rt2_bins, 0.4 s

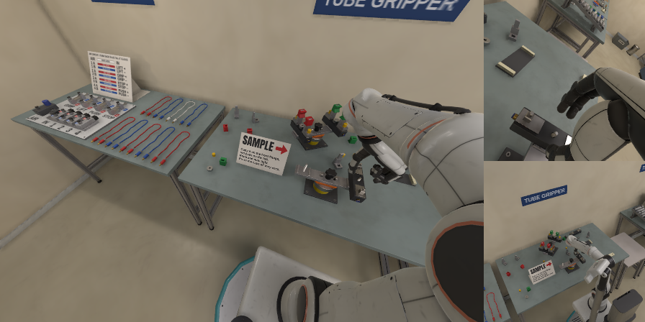R 516 -106 159, 3 -1 -100, 3 -100 1, 60, tips 22 26 177, 33 107 178, 9 107 178, -14 58 89, -31 56 81. Base. Camera 13 186 643, 61 25 -76, 38 -93 0

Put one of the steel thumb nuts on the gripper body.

0 166 102 155 128 129 159 142 128 128 128 128 128 128 128 128 128 128 128 129 128 128 129 128 128 128
